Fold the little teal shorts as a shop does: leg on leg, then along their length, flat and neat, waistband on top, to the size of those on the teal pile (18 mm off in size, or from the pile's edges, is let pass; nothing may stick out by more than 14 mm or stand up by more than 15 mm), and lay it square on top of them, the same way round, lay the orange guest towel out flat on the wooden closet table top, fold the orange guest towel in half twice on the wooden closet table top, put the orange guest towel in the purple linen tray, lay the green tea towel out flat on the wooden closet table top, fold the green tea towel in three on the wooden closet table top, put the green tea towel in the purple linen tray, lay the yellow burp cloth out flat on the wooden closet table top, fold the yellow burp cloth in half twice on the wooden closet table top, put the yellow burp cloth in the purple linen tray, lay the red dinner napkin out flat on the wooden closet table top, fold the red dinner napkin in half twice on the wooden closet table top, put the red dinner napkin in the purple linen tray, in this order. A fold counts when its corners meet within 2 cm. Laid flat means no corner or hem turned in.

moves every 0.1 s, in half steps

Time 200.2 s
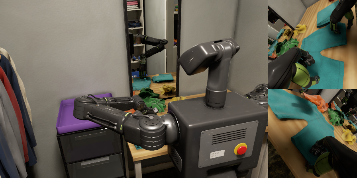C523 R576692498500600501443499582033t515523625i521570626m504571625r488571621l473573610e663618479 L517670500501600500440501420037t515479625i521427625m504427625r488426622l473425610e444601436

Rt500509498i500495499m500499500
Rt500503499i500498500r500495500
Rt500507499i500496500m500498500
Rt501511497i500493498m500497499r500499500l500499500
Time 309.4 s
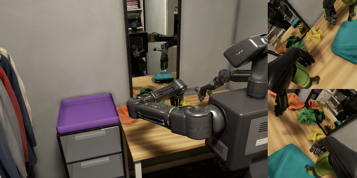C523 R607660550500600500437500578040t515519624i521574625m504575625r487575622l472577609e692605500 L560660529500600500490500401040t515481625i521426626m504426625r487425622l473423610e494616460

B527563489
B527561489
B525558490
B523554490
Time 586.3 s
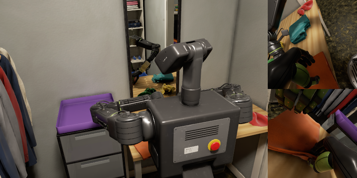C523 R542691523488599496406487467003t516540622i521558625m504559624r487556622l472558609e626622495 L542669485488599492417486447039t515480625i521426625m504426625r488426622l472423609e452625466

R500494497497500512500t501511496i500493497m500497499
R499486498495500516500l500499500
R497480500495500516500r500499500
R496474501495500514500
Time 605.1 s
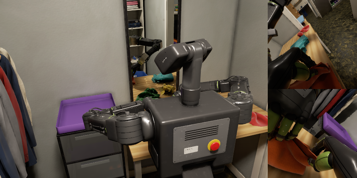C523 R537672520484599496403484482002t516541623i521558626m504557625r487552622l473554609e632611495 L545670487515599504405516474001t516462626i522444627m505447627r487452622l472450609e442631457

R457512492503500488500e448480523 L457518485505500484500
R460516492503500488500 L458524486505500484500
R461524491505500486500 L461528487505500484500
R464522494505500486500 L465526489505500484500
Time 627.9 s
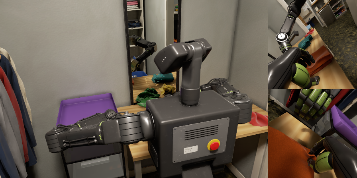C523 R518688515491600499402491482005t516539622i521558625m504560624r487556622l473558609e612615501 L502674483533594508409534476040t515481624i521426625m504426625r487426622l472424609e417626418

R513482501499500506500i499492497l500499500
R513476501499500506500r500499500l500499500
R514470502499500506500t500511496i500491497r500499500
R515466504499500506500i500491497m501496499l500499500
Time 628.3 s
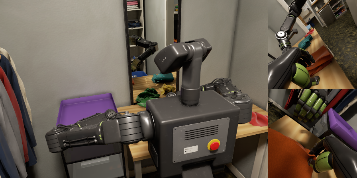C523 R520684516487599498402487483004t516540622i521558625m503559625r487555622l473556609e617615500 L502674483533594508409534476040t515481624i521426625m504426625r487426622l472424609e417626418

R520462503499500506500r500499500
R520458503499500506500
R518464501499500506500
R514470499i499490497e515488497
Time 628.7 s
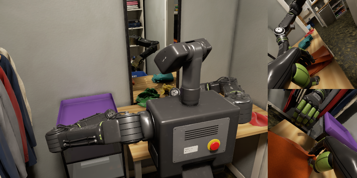C523 R524676517483599497403483483004t516540622i521558625m504559625r487554622l473556609e622613498 L502674483533594508409534476040t515481624i521426625m504426625r487426622l472424609e417626418

R510482500e503488500
Rm500496498l500499500 L502498499
Rt501512496r500499500
hold
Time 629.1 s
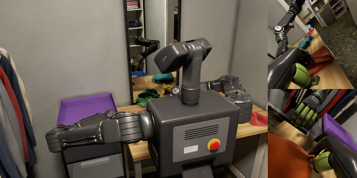C523 R525674517483598497403483483004t516539623i520558625m504559625r487553622l473555609e624611498 L502674483533594508409534476040t515481624i521426625m504426625r487426622l472424609e417626418

hold
Rm500495499
Ri500489496m500495498 L503500500
Rl500499500 L514508509
Rr500499500 L527518520500502497500
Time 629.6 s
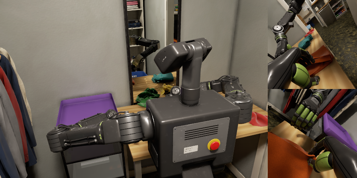C523 R525674517483598497403483483003t516540623i521558626m504558625r487553622l473554609e623611498 L504675484534594508409535477040t515481624i521426625m504426625r487426622l472424609e417627420

L537528530502502496500
L546532536502502496500
L549530536502504493500e531532549
L547522530502504493500
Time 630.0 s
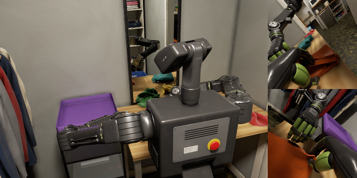C523 R525674517483598497403483483003t516540623i521558626m504558625r487552622l473554609e623612498 L513682492538592508410539479040t515481624i521426625m504426625r487426622l472424609e423634429

L543510521502502496500
L539502513
L536500508502500499500
L534498505
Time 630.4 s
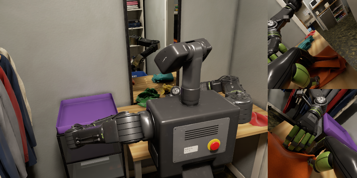C523 R525674517483598497403483483003t516540623i521558626m504558625r487552622l473554609e624612498 L521683495540591509411541480040t515481624i521426625m504426625r487426622l472424609e428637436

L532498504
L530496503
L526498501
L524496502
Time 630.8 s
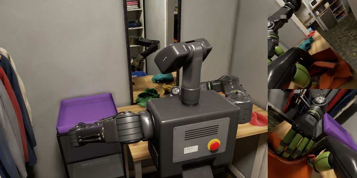C523 R525674517483598497403483483003t516540623i521558626m504558625r487552622l473554609e624612498 L527683496540591509411540480040t515481624i521426625m504426625r488426622l472424609e431638440

L522494503
L521492502
L518492501
L516492501
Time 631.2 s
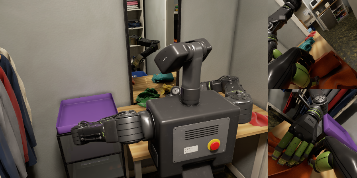C523 R525674517483598497403483483003t516540623i521558626m504558625r487552622l473554609e624612498 L531682497540591509411541480040t515481624i521426625m504426625r488426622l472424609e433638443

hold
hold
Lt500499500m500501500r500501500l500501500
L500496497t500497500i500501500r500505500l500505500
Lt501490499i499504500m500503500
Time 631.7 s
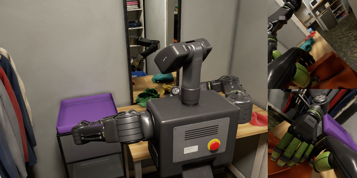C523 R525674517483598497403483483003t516540623i521558626m504558625r487552622l473554609e624612498 L532681497540591509411541480038t515479624i521427625m504427625r488429622l472427609e434638443

Lt500495500i499502500m500501500r500504500l500504500
Lt501489498i500506499m500504499r500503500l500503500
L499500498t500501500i500501500m500501500r500503500l500503500
L496500498t501491498i500506499m500504499e497496500
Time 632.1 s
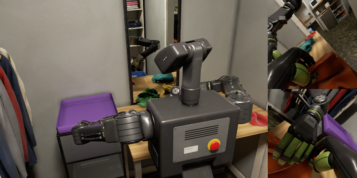C523 R525674517483598497403483483003t516540623i521558626m504558625r487552622l473554609e624612498 L532681497540591509411541480026t516471623i521431625m504429625r488433622l472431609e434638443

L492502496t499501502i500502501m500504501r500503500l500503500e496496498
L490502497t499499502i500504501m500505501r500503500l500503500
L489504495m500504501r500505500l501506500
L489504495t500496500i500505500m500505500r500505500l501506500
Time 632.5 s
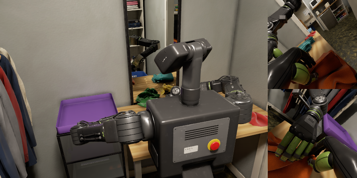C523 R525674517483598497403483483003t516540623i521558626m504558625r487552622l473554609e624612498 L530683497540591509411541480020t515470625i521435626m504435626r488437622l472436609e432638442

L489504495t500494500i500506500m500506500r500506500l500506500
L490502497i500506500m500506500r500505500l500504500
L495500496t500495500i500506500m500506500
Lt501489496i500507498m500504498r500505500l500505500
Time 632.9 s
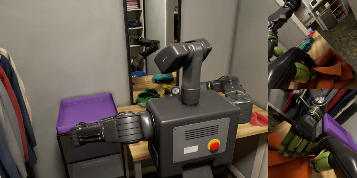C523 R525674517483598497403483483003t516540623i521558626m504558625r487552622l473554609e624612498 L528683496540591509411541480006t515464625i521443626m504442626r488443622l473440609e432638441

L500498497t502477491i499512495m500507497r500505500l500506500
Lt503477490i499512495m500506497r500505500
Lt503472486i499516493m500508497
Lt504471485
Li500517493m501507497
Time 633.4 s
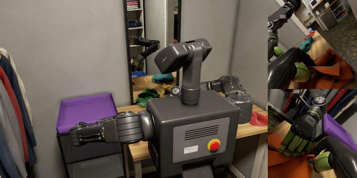C523 R525674517483598497403483483003t516540623i521558626m504558625r487552622l473554609e624612498 L528683496540591509411541480000t515458623i520444625m503445624r487448622l473446609e431638440

Lt504471485l500501500
Li499518492m501508496r500501500
Ll500502500
hold
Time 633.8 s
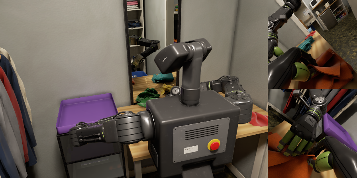C523 R525674517483598497403483483003t516540623i521558626m504558625r487552622l473554609e624612498 L528683496540591509411541480000t517455622i525445625m504446624r487449622l473447610e431638440

Lt502472485
Lr500501500
L504498499t501476488i495516494m501507497r500500499l500499500
L510496500t500489495i495509497m501503499r500497500l500497500
L513494501t498509501i496495500m500493501r500490500l499489500
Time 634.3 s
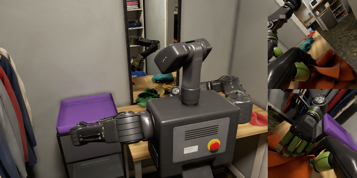C523 R525674517483598497403483483003t516540623i521558626m504558625r487552622l473554609e624612498 L529683497540591509411541480000t516456623i523444625m504446625r487448622l473446609e432638441

L516494501t498512502i498494500l500493500
L514492499t499520502i498487500m500486501r500488500l499487500
L509492499t500514501i499491500m500491500l499492500
Lt500512500i499490500m500490500r500488500l500491500
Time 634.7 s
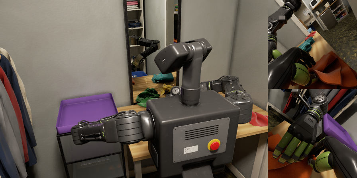C523 R525674517483598497403483483003t516540623i521558626m504558625r487552622l473554609e624612498 L531682497540591509411541480026t515474624i521433625m504433625r487435622l472432610e433638443

R502496499 L499496498t500503500i500497500m500497500r500494500
R509492499500500503500 L486496495t500505500i500495500m500495500r500493500l501493500
R517486500 L472496488t501500500i501500500m501500500r500499500l500498500
R524482499500500503500 L459498485t500503500i500497500m500497500r500497500l500495500
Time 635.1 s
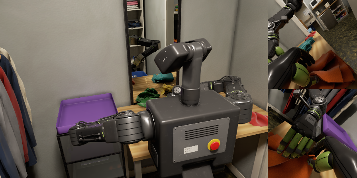C523 R527672517481598497403481483003t516540623i521558626m504558625r487552622l473554609e626612497 L527681496540591509411541480035t515478624i521428625m504428625r487428622l473426610e431637441

R528478502500500503500 L451498484t500501500i500499500m500499500r500499500l500499500
R535480504498500504500 L446494490500500503500t500503500i500497500m500497500r500498500l500497500
R541484505499500506500 L448490496498498507500t500502500e477474482
R551488509499498506500 L448476506497496512500i500499500m500499500r500499500
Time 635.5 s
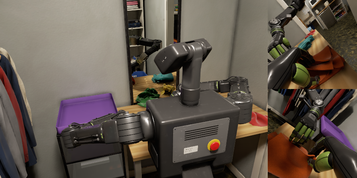C523 R535668518478598496404478483003t516540623i521558626m504558625r487552622l473554609e633612494 L516680494537593508410538479040t515480624i521426625m504426625r487426622l473423610e426635434

R564488513499500506500e544504475 L446462515495496521500
R565490512499500506500e543504474 L458464521495496524500
R561496510499500506500e538506474 L478474524495498521500r500499500
R553502508498502504500e532504479 L494490526496498518500
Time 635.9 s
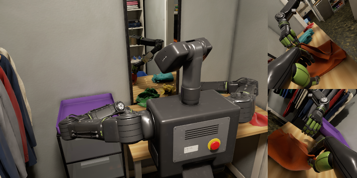C523 R548667521474596496405474483003t516540623i521558626m504558625r487552622l473554609e642613489 L508674499522597506406523476040t515481624i521426625m504426625r487425622l473423610e424625436

R548506507e526506481 L504498532495500516500t500501500i500499500m500499500l500499500
R542510507498502501500e521510482 L504506539496500515500
R538514507501504502500e518508484 L503510548496500515500
R529518506 L503518545498500514500
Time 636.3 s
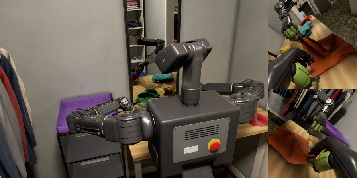C523 R557670523473596496405473485003t516540623i521558626m504558625r487552622l473554609e648615484 L508677508511599502404511475042t515481624i521425625m504425625r487425622l473422610e429624446

R520514503500502500500 L504516536498500511500
R508506501 L501512522
R502502499
hold
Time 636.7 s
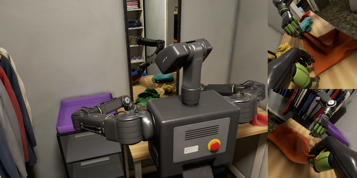C523 R559672524473596496405473486003t516540623i521558626m504558625r487552622l473554609e649616483 L508679512507600502403507475042t515481624i521425625m504425625r487425622l473422610e433624451

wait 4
L499498498
hold
hold
L500502500
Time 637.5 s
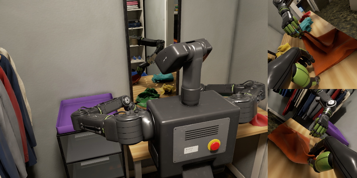C523 R559672524473596496405473486003t516540623i521558626m504558625r487552622l473554609e649616483 L508679512507600502403507475042t515481624i521425625m504425625r487425622l473422610e433624451

L511518505
L521534509
L520540507
L512538506
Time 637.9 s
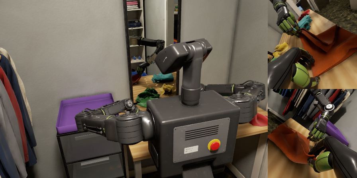C523 R559672524473596496405473486003t516540623i521558626m504558625r487552622l473554609e649616483 L511686514507600501403507475042t515481624i521425625m504425625r487425622l473422610e437628453

L504532502
L500524500
L498518497
L498512497
